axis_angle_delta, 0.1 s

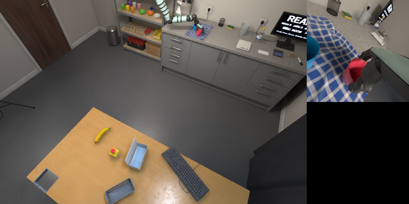R 565 256 127, 0 0 -100, 92 39 0, 67, tips 15 6 124, 24 87 125, 5 88 125, -14 82 122, -35 82 110. Base. Camera 1205 -1994 1442, -32 50 -80, 85 53 0

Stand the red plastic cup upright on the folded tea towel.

position: 0.0 0.0 0.0; gripper: 6.8; thumb: -0.1 0.0 0.0; index: 0.0 0.1 0.0; middle: 0.0 0.1 0.0; ring: 0.0 0.1 0.0; little: 0.0 0.1 0.0
base: 0.0 0.0 0.0
